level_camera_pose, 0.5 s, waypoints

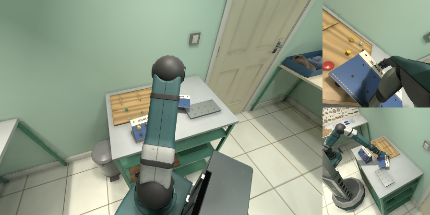R 73 685 739, 7 100 2, 7 -3 100, 96, tips 15 -22 118, 21 114 119, 4 113 122. Base. Head -60 46. Camera 748, 0 72 70, 100 0 0
R518671435507600502507497600096t500500500i500500500m500500500 B500500500 E500500

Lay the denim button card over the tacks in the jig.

R549671429508600501526497596096t500512504i499491503m500495501
